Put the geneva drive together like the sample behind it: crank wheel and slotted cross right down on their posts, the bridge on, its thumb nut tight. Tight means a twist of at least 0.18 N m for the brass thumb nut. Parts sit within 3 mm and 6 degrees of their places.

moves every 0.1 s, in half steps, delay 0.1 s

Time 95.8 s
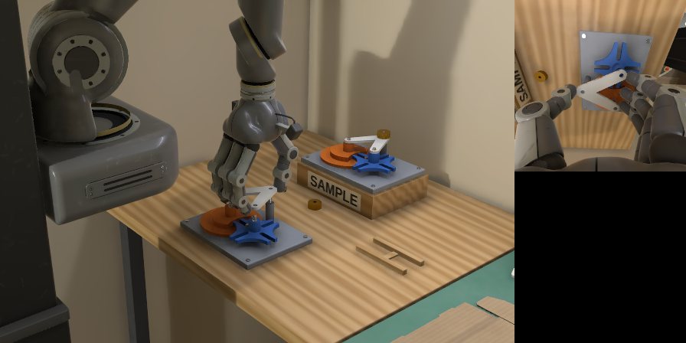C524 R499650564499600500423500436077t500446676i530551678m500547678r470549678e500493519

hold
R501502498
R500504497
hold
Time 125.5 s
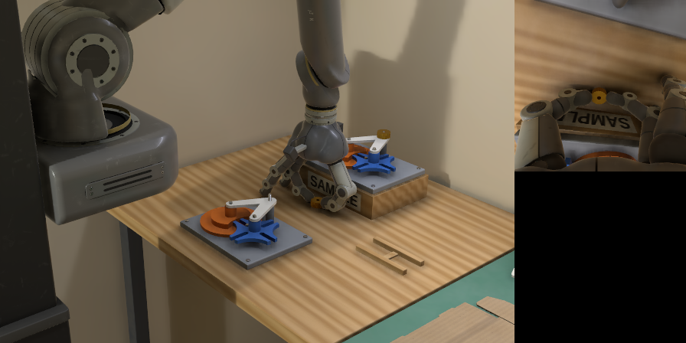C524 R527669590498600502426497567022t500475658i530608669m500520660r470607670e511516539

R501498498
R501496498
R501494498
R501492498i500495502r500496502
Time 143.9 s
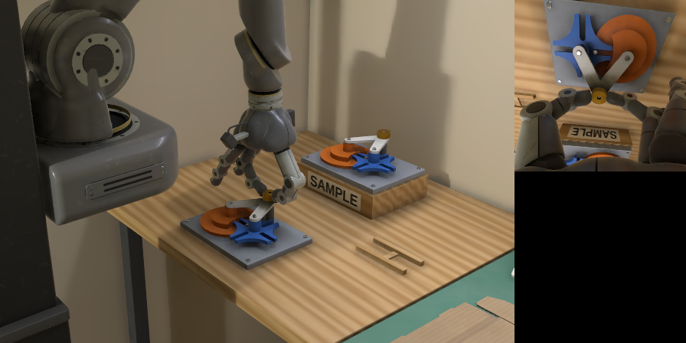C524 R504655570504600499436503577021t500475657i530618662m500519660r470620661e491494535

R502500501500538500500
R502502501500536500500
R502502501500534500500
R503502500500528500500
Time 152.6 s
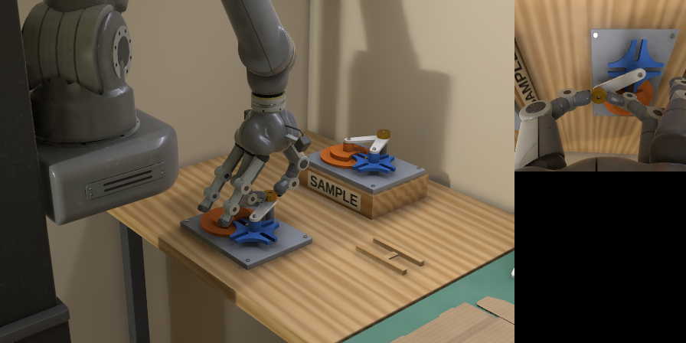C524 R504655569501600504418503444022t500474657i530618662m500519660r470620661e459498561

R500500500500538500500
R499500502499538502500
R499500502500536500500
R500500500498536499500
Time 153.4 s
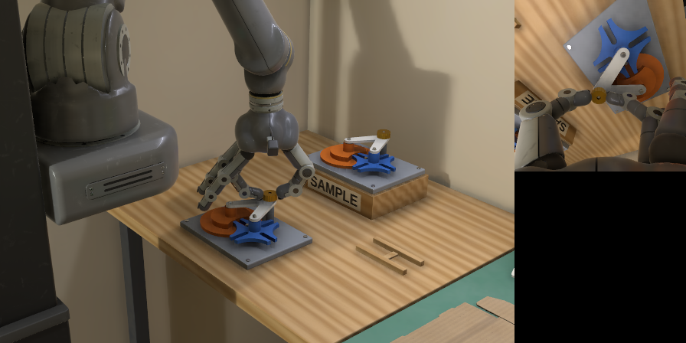C524 R504656569502600503400503498022t500474657i530618662m500519660r470620661e451502566

R500500500500520500500
R500500500500510500500
hold
Re493506505
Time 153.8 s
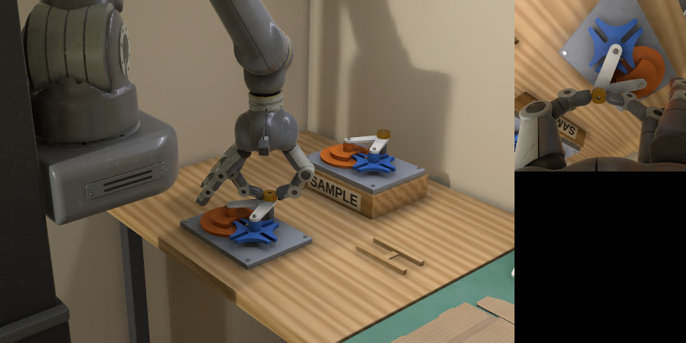C524 R504655569503600502401503511022t500474657i530618662m500519660r470620661e448503568

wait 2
Ri500503498m500497499r500503498
Rt500501500i500501499m500499500r500501499
Rt500499500i500499501m500501500r500499501
Rt500498500m500502500
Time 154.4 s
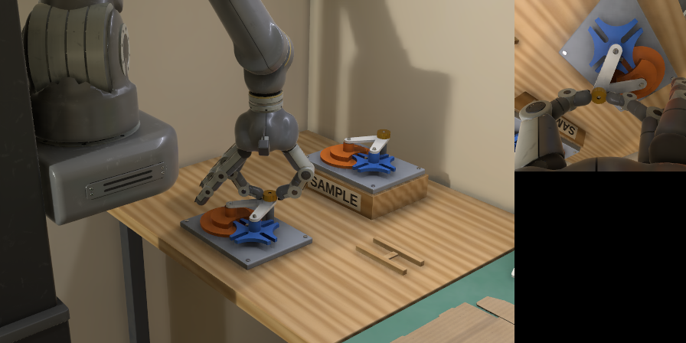C524 R504655569503600502401502511023t500473658i530619662m500520660r470621660e447504569

Rt500496500m500503500r500499501
Rt500495501m500504500
Rt500492501i500503497m500509500r500502498
Rt500496500i500505496r500503497
Ri500505496r500504497
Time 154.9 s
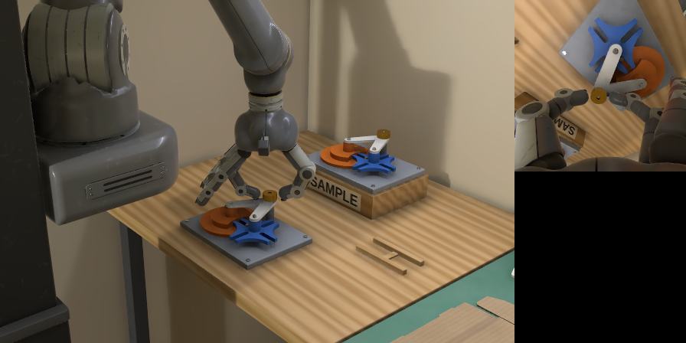C524 R504656569503600502401502511038t500467658i530621660m500528660r470621660e447504569

Ri500504497
Rr500502498
Rt500501500
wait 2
R500496500
R500490500
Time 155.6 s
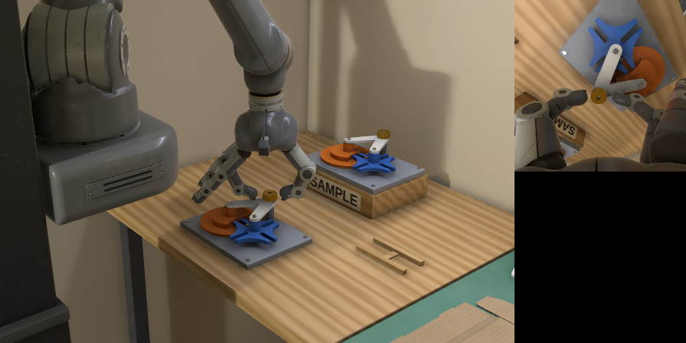C524 R504656569503600502401503511039t500467658i530624657m500530660r470624657e447504569

R500482500
R500478500e477494497
R498476499e470496499
R498478499e474496497
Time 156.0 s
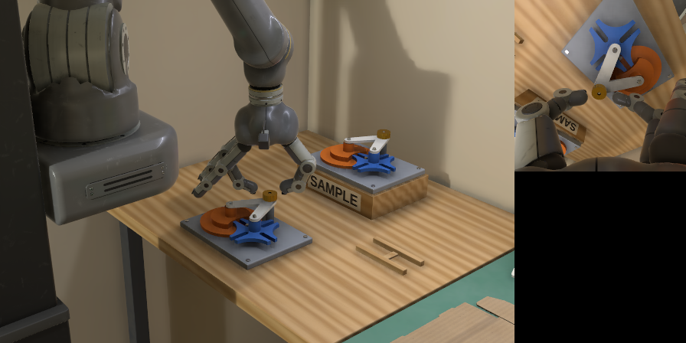C524 R504652569503600502401502511039t500467658i530624657m500530660r470624657e444502567

R500480500e478498498
R501486498e482500501
R500494500
hold
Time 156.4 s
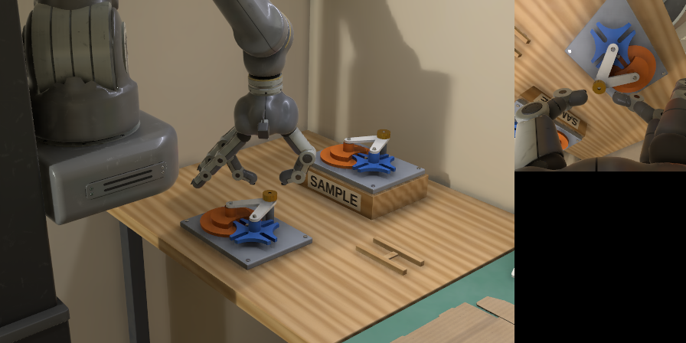C524 R504647569503600502401503511039t500467658i530624657m500530660r470624657e439502567

hold
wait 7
Rt500494507i500496503m500506506r500496504
Rt500479517i500487510m500524516r500486511
Rt500458520i500476516m500545518r500475517
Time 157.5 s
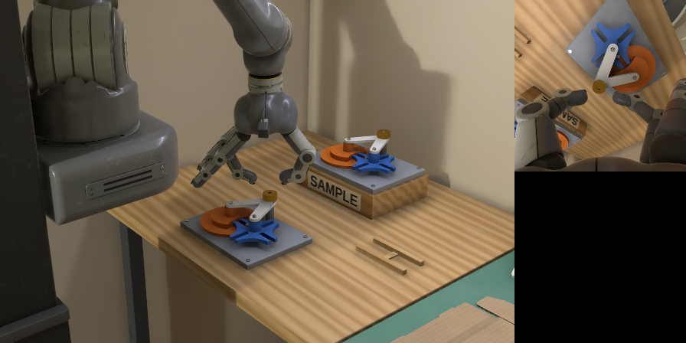C524 R503648569503600502401503511046t500464661i530622660m500534664r470623659e439502567

Rt500449512i500472517m500549511r500475516
Rt500461503i500478511m500531503r500479511
hold
Rt500491498m500506499
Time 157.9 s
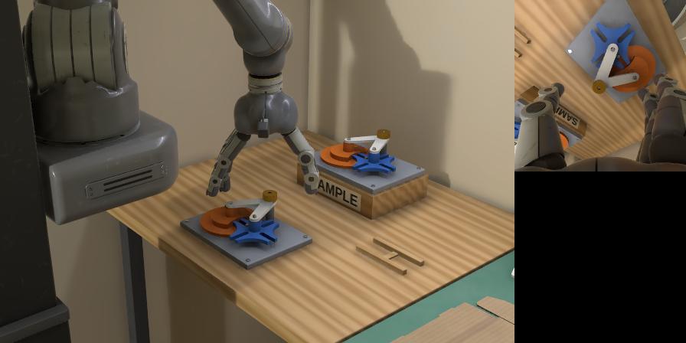C524 R504648569503600502401503511149t500413678i530593677m500585679r470595677e439502567

Rt500496499m500505499
Rt500502499i500496500m500499499r500496500
R503498500498492503500t500512499i500488500m500489499r500488500e498510509
R507498501495480506500t500511499i500488500r500488500e496520518
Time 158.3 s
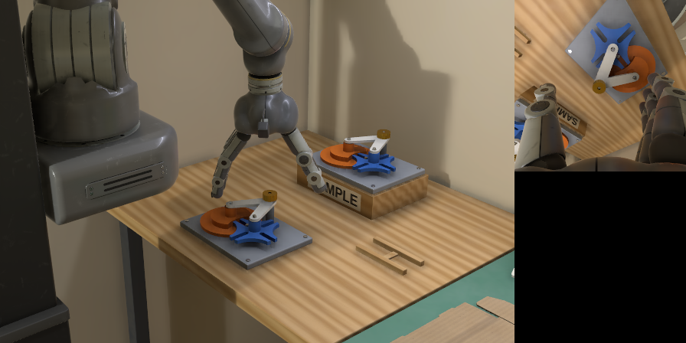C524 R503647569502600502401502510152t500410677i530587678m500587679r470588678e439503568

R507500501496468505500t500509499i500488500m500490500r500489500
R501502498499456502500t500508499i500488500m500489500r500489500
R501500498500434500500t500507500i500488500m500488500r500489500
R501500498500414500500t500507500i500488500m500489500r500489500
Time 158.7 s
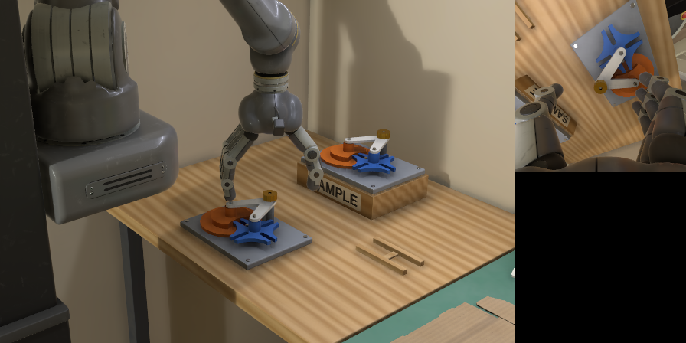C524 R504647569500600500402500480126t500423676i530571678m500572678r470572678e442502567

R500500500500404500500t500507500i500488500m500489500r500489500
R500498500500404500500t500508500i500488500m500488500r500489500
R500498500500404500500t500508500i500488500m500488500r500489500
R499500502500404500500t500509499i500488500m500488500r500488500
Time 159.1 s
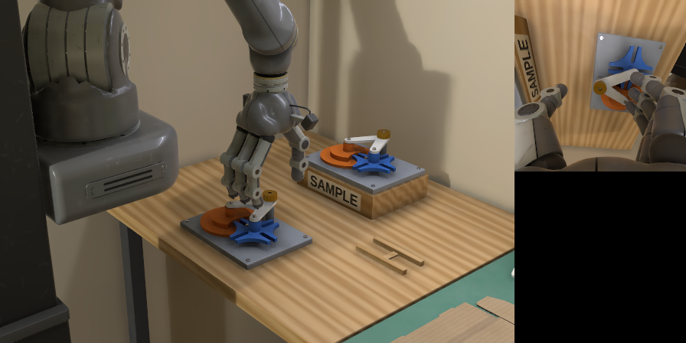C524 R505647569500600500441500419104t500431676i530556678m500558678r470559678e451496561

R500500500502404501500t500510500i500488500m500488500r500488500
R503500500502404501500t500510500i500488500m500488500r500488500
R503498500500404500500t500511500i500488500m500488500r500488500
R499498502500404500500t500511500i500488500m500488500r500488500
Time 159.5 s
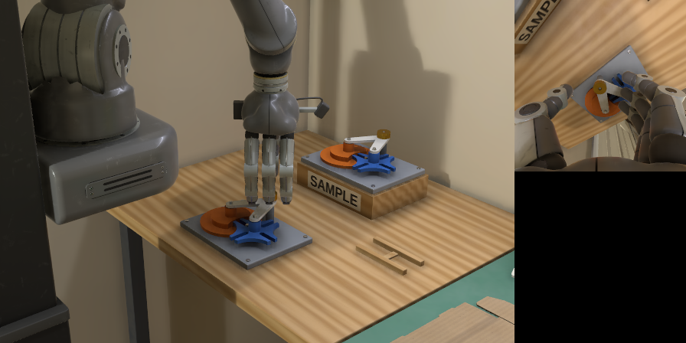C524 R505648569500600500513500401079t500441676i530542678m500544678r470545678e459492554

R497500500500404500500t500510500i500490500m500488500r500488500
R501498498500404500500t500511500i500495500m500495500r500495500
R501498498500404500500t500512500i500496500m500495500r500494500
R500500500500404500500t500512500i500498500
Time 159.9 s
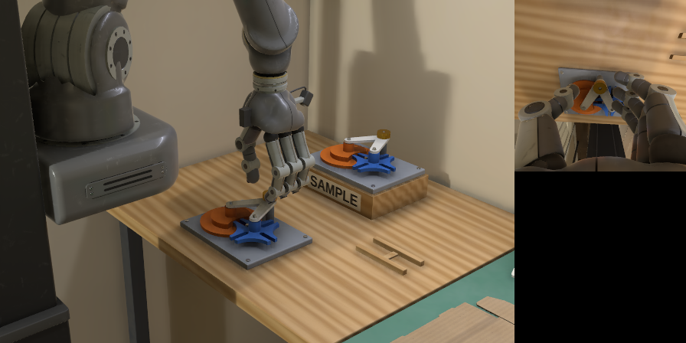C524 R505647569501600500578499438056t500453676i530531678m500532678r470533678e466489548

R500500500499404502500t500512500
R500500500499404502500t500502499i500498499m500497499r500498499
R500500500500404500500t500508498i500495499m500495499r500495499
R500500500500404500500t500502500i500500501m500499500r500499500
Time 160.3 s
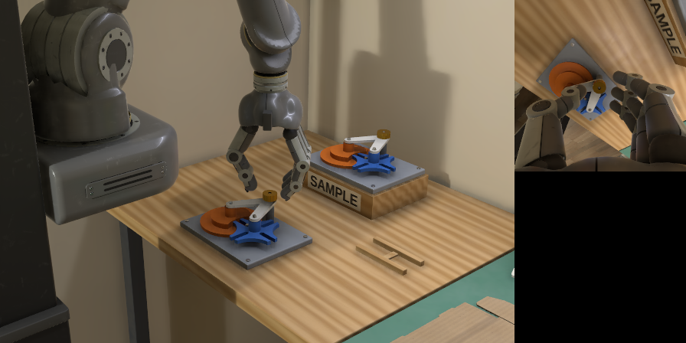C524 R505647570500600500600500499043t500463676i530529678m500530678r470530678e471489545

R500500500500404500500t500508499i500498500m500498500r500497500
R500500500500404503500t500501501i500502501m500502501r500502501
R501500498499404502500t500502500i500502500r500502500
R501500498500404500500i500502500m500502500
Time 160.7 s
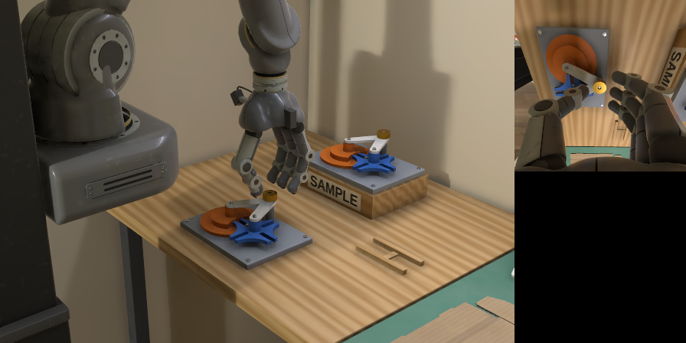C524 R505647570500600500566500575036t500468676i530528678m500528678r470528678e478488538

R500500500500404500500
R500500500500404500500
R500500500500404500500
R500500500500404500500
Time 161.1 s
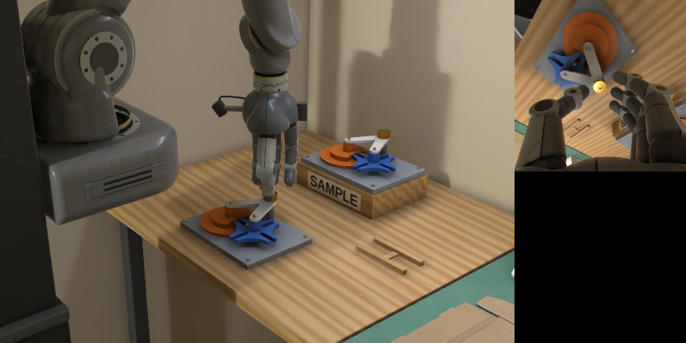C524 R505647570501600500506500600038t500468676i530529678m500529678r470530678e483488535

R500500500499404502500
R500502500499404502500
R500502500500404500500
R500500500502404501500
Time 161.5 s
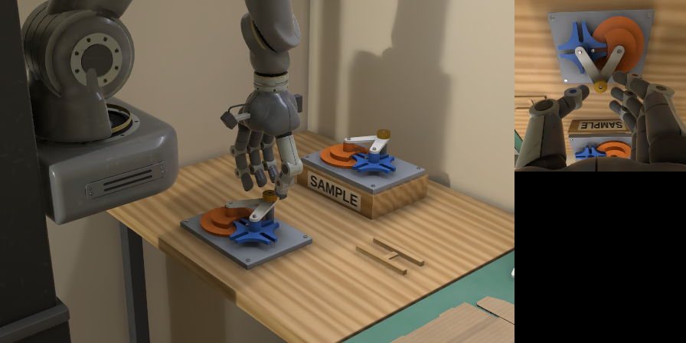C524 R505648570500600500436500577038t500468676i530529678m500529678r470530678e489489530

R498498499500404500500
R501498498500404500500
R500500500500404500500
R500500500500404500500
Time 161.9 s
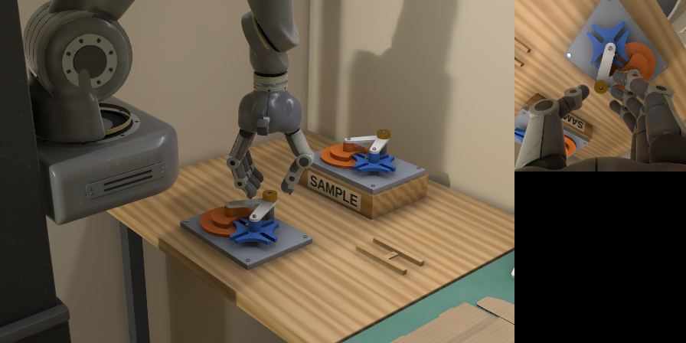C524 R505647569500600500401500512038t500468676i530529678m500529678r470530678e494491524

R500500500500404500500
R498500499500404500500
R500500500500404500500
R500500500500406500500
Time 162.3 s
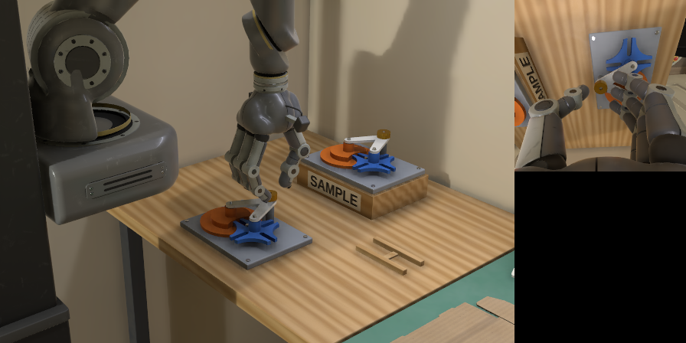C524 R505647569500600500426500433038t500468676i530529678m500529678r470530678e501494518

R499500502500422500500
R499502502500444500500
R500506500500470500500
R501510498
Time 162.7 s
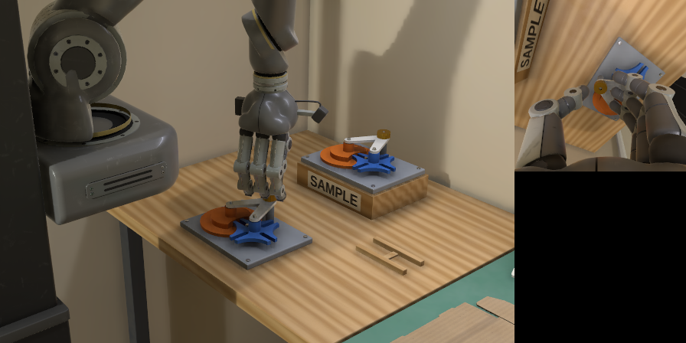C524 R505648569500600500470500405038t500468676i530529678m500529678r470530678e505496516

R501512498
R500512500500500500500
R500510500
R500508500
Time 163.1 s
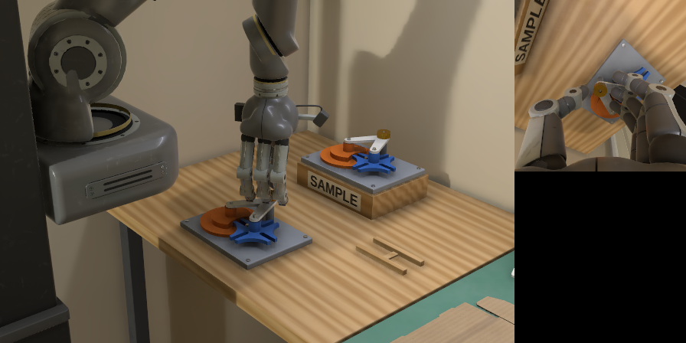C524 R505650569500600500472500404038t500468676i530529678m500529678r470530678e506497517

hold
hold
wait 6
Rt500506500i500495500m500495500r500494500
R500502500t500509500r500490500
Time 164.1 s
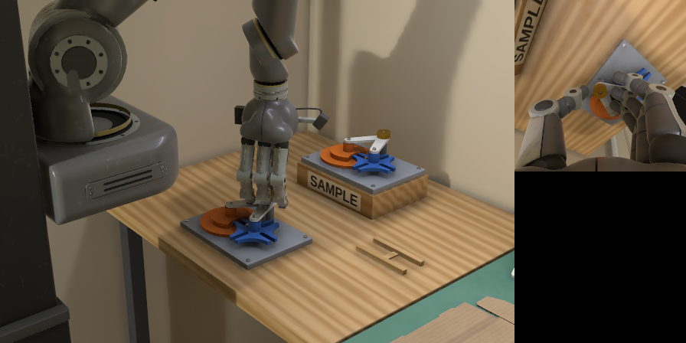C524 R505651569500600500472500404037t500468676i530529678m500529678r470530678e506498518

Rt500504500i500495500r500495500
Rt500504500i500495500m500495500r500495500
Rt500503500i500495500m500495500
Rt500501500i500499500m500499500r500499500
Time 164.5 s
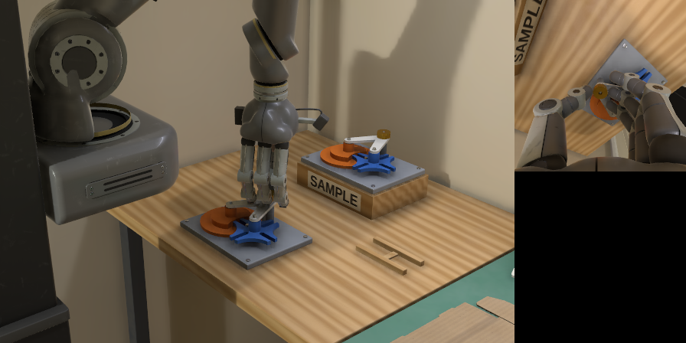C524 R505651569500600500472500404025t500475676i530523678m500523678r470522678e506498518

Rt500504499i500500499m500499499r500499499
Rt500506498i500499499m500498499r500498499
Rt500507498i500498499m500497499
R498500499t500507498i500497500m500496499r500497500
R498500499500502500500e505504494
R498500499500516500500m500495499e504502495
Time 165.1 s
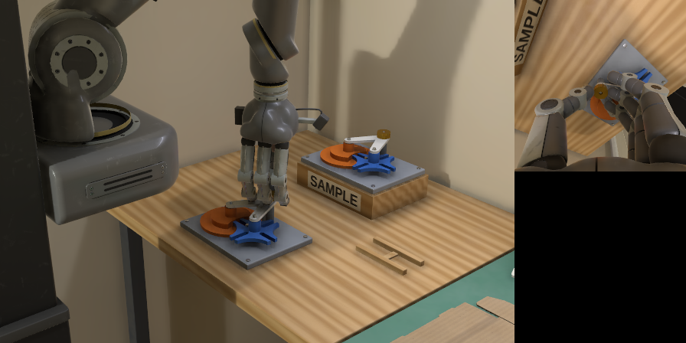C524 R505651569500600500472500404023t500477675i530520677m500523678r470518677e506498517

R500500497500532500500r500498500
R498500499500550500500t500507498i500499499
R498500499500562500500m500494499
R498500499500568500500
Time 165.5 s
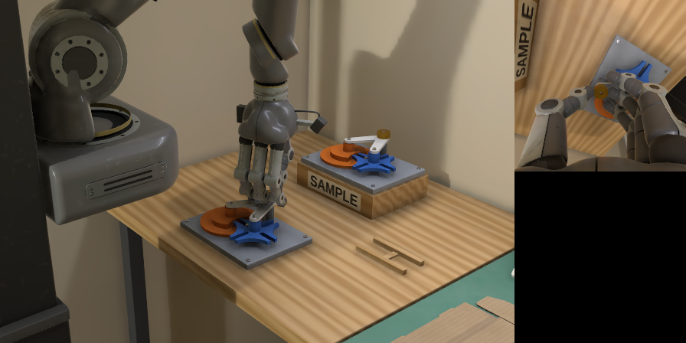C524 R505651569500600500445500417022t500478675i530518677m500523678r470516677e505497519

R500500497500570500500
R500500497500570500500
R500500500500570500500t500506498
R500500500500570500500
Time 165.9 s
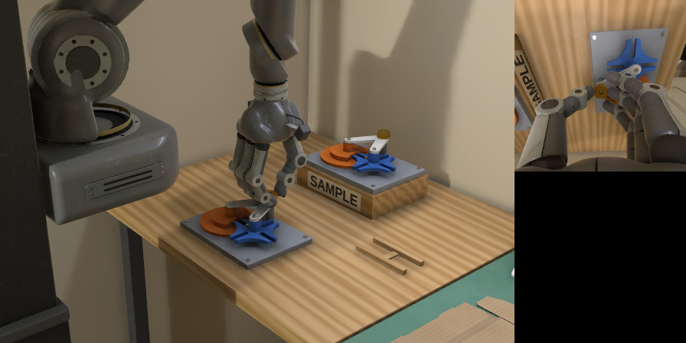C524 R505651569500600500410500457022t500478675i530518676m500523678r470516677e501495523

R501500498500568500500i500500501
R500500500500568500500
R500500500500570500500m500495499
R500500500500570500500t500505499
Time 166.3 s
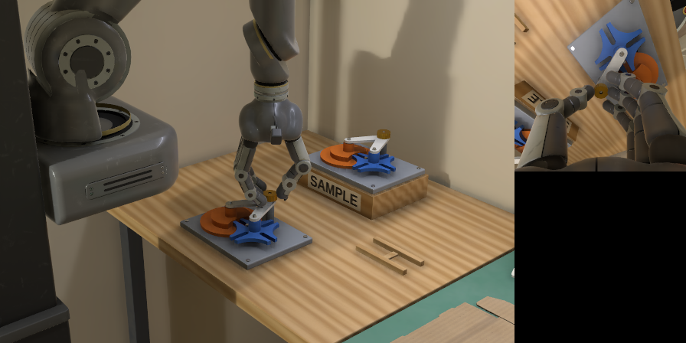C524 R505651569500600500400500503022t500478675i530518677m500523678r470516677e498494525

R500500500500568500500
R500500500500568500500t500504499r500501500
R500500500500568500500t500503499i500501500m500496499
R500500500500570500500t500502499
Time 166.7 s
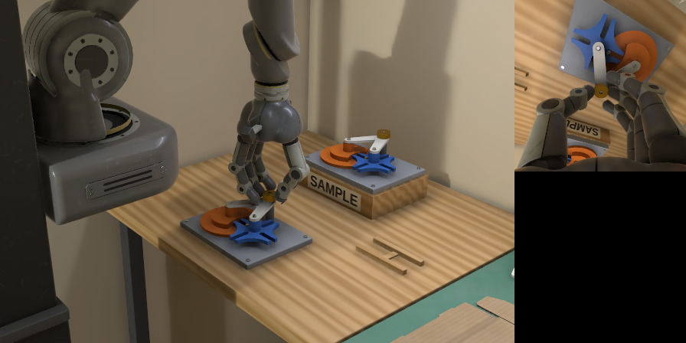C524 R505651569499600500420500560022t500478676i530518677m500523679r470516677e494492529

R502500501500570500500r500501501
R500500503498568499500t500501500
R499500502498568499500t500502499r500501500
R500500500500568500500t500503499
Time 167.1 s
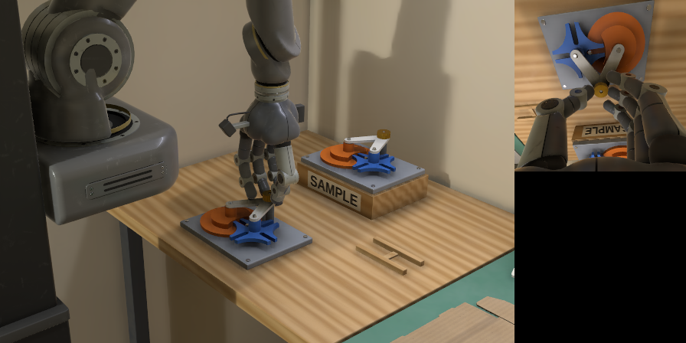C524 R505651570500600500463500593023t500477676i530519677m500523679r470518678e489492533

R500500500500570500500
R500500500500570500500t500504499m500496499
R499500502501568498500t500505499r500499500
R499500502501568498500i500499500m500495499
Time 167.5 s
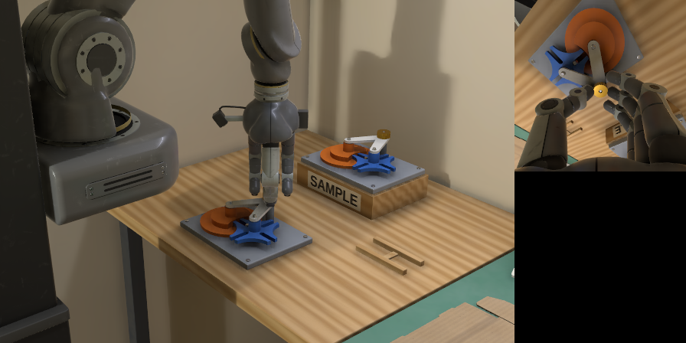C524 R505651569500600500510500600023t500477676i530519677m500523679r470518677e486491536

R499500502500568500500
R500500503500568500500
R500502503500568500500i500501500m500496499
R500502503500570500500t500504499m500497499r500501500
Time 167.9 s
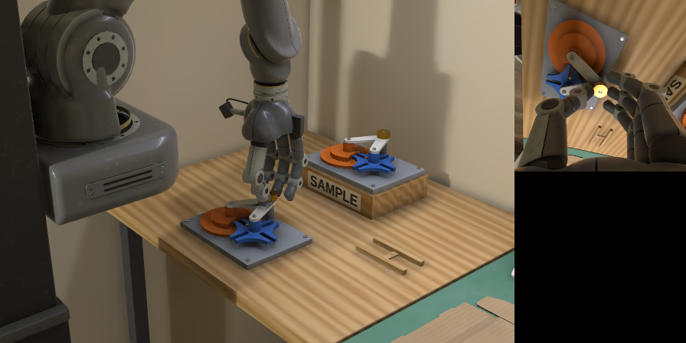C524 R505651569500600500559500580022t500477676i530518677m500522679r470517677e482491539

R502500501500570500500t500503499
R502500501500568500500i500501500m500498499
R500500503501568498500
R500500503501568498500
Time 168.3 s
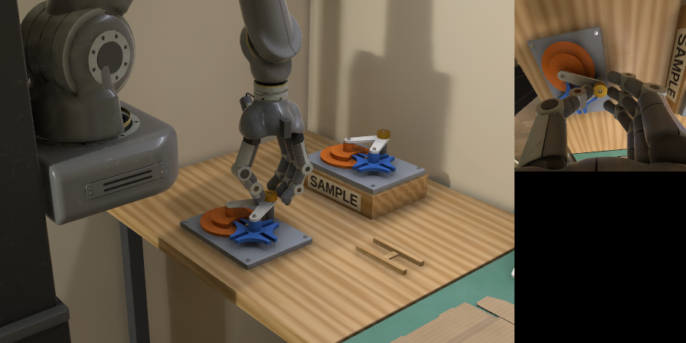C524 R505651569500600500592500538023t500476676i530519677m500522679r470518677e478491543

R502502501500568500500t500505499m500497499
R502502501500570500500t500506498i500499500r500499500
R502500501500570500500m500496499
R502500501500568500500
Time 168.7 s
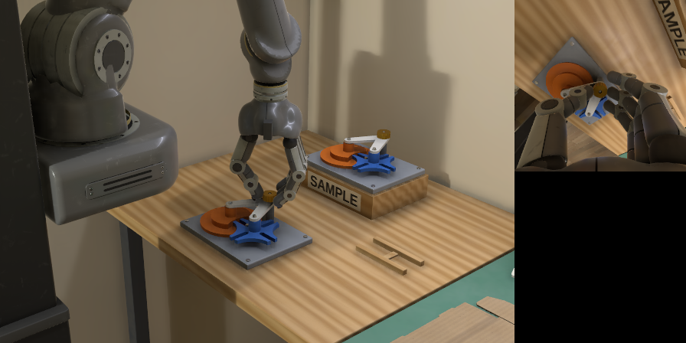C524 R505651569500600500598500478022t500476676i530519677m500522678r470518677e473491547

R502500501498568499500
R503500500498568499500t500505499
R503500500501568498500t500504499
R503500500501570498500m500497499
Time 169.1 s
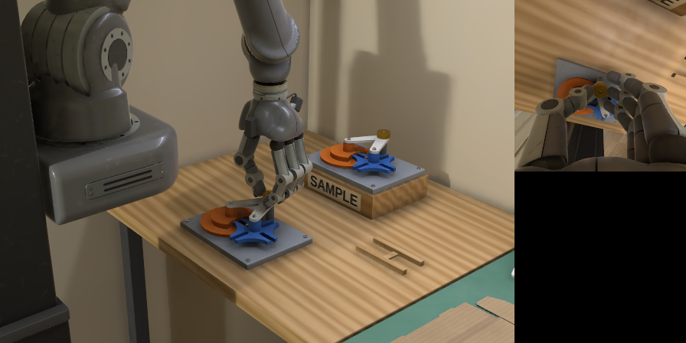C524 R504651569500600500573500431022t500477676i530519677m500522679r470517677e468492551

R503500500500570500500i500501500r500501500
R503500500500568500500t500503499
R503500500500568500500m500497499
R501500498500570500500
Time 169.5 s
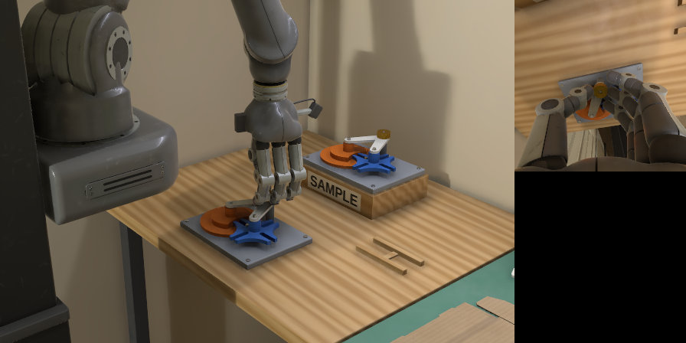C524 R505651569500600500526500404023t500476676i530519677m500523679r470518677e463494555

R501500498498568499500t500504499
R501502498498568499500m500496499
R501500498500568500500
R500500497500568500500
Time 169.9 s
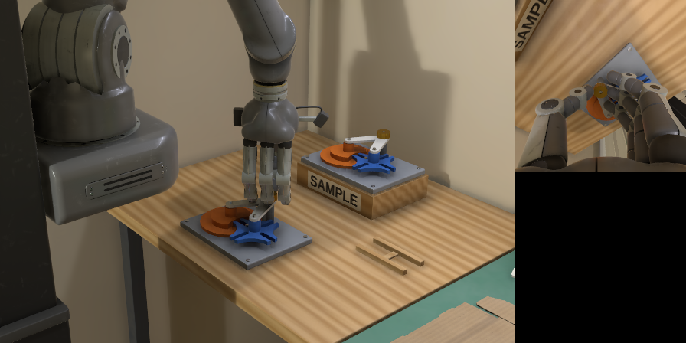C524 R505651569500600500479500402023t500477676i530520677m500523678r470518677e458496559

R500500497500570500500
R500500500500570500500
R500502500500568500500
R500500500500568500500t500503499m500497499
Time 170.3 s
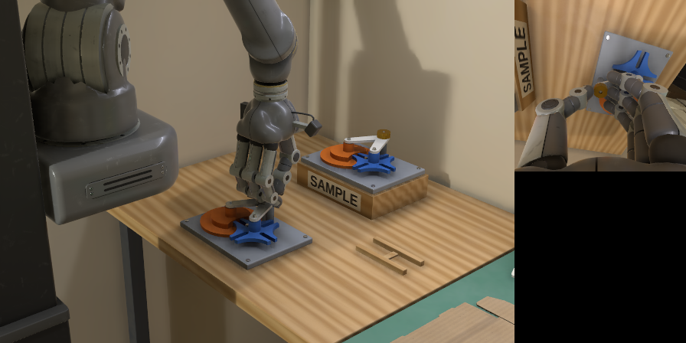C524 R505651569500600500427500432023t500477676i530520677m500523679r470518677e450500564

R500500500500566500500
R500500500500554500500
R500500500500538500500
R500500500500520500500m500496498
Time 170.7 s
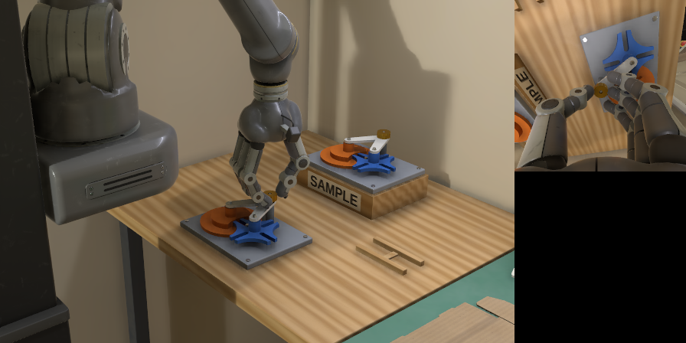C524 R505651569500600500404500471023t500477676i530520677m500523679r470518677e445503568

hold
hold
hold
hold
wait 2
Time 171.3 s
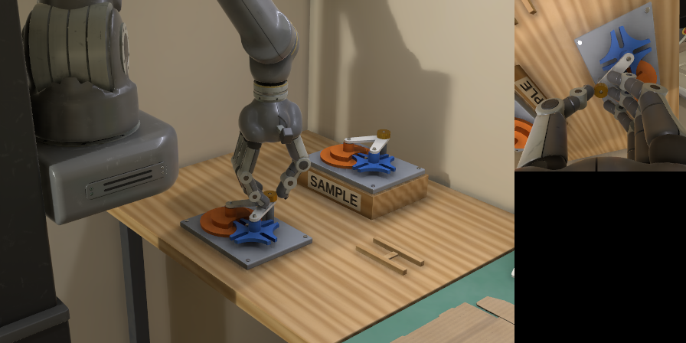C524 R505651569500600500403500476025t500476676i530520677m500525678r470518677e445503568

hold
Rt500502499m500496499
Rt500501500m500499500
Rt500499500i500501500m500501500r500501500
Rt500498500i500502500m500502500r500502500
Rt500496500i500504500m500503500r500504500
Rt500495500i500505500m500504500r500505500
R500500500t500495500i500505500r500507500
Ri500504501m500501500
hold
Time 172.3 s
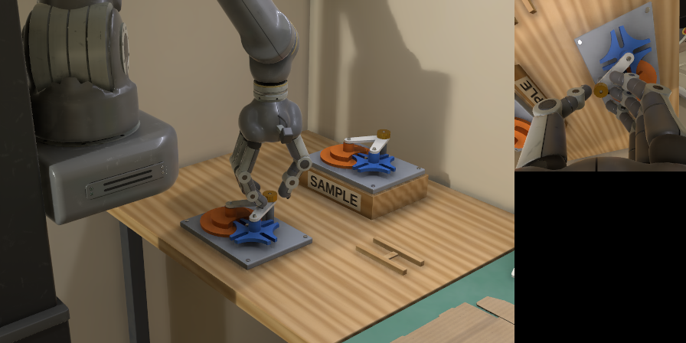C524 R505651569500600500403500476033t500471676i530525678m500528678r470524677e445503568

Rr500502501
Ri500501500
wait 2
R500500500500478500500
R500500500500454500500
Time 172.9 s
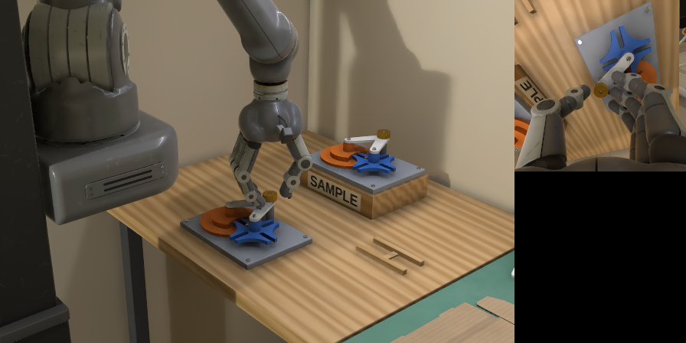C524 R505651569500600500403500474034t500470676i530527678m500528678r470527678e446503568

R500500500500430500500
R501500498500410500500
R501500498500404500500
R501500498500402500500
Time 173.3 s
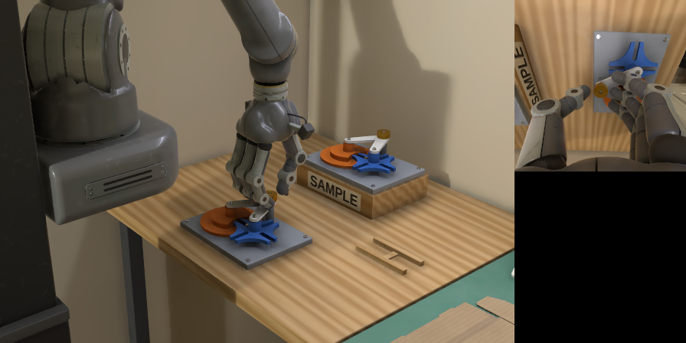C524 R505651569500600500428500431034t500470676i530527678m500528678r470527678e451499564

R500500500500402500500r500501500
R500500500500402500500
R500500500500402500500
R500500500500402500500
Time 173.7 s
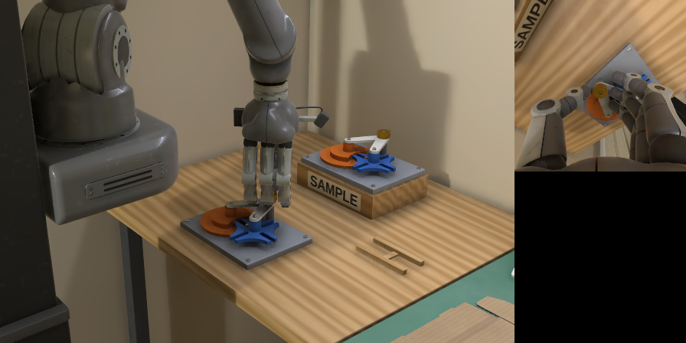C524 R505651569500600500506500400034t500470676i530527678m500528678r470527678e461494556

R500500500500402500500
R499500502499402502500
R500500500499402502500
R500500500500402500500
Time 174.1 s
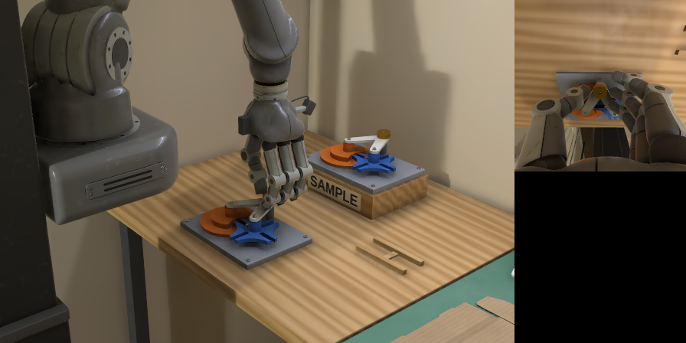C524 R505651570500600499574499433034t500470676i530527678m500528678r470528678e468492551

R498500499502402501500
R498498499502402501500
R501500496500402500500
R500502484497402500500t500503499
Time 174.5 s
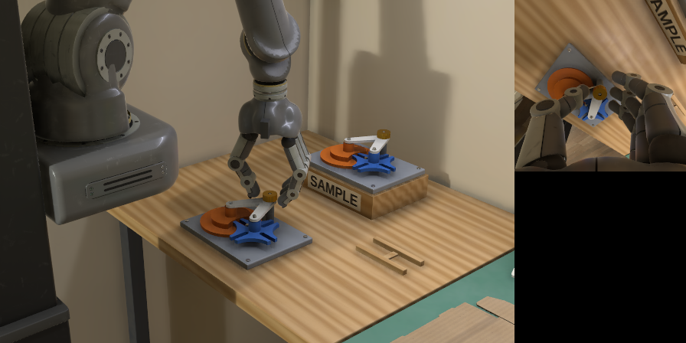C524 R505651572501600501600499503037t500467677i530527678m500528678r470528678e475491546

R500502472496400502500
R507502459494398501500t500504499
R517502450496396499500t500503499
R511500483500396500500t500501500
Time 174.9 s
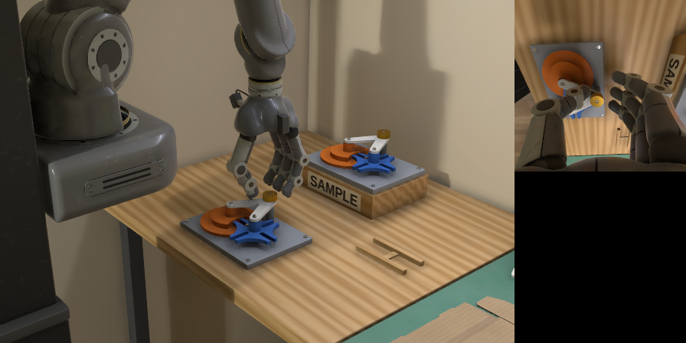C524 R504651572501600500578500563034t500470676i530527678m500528678r470528678e479491542

R499502504498398499500t500499500
R494502508497398500500t500499500
R498500499499400502500
R500500497500402500500
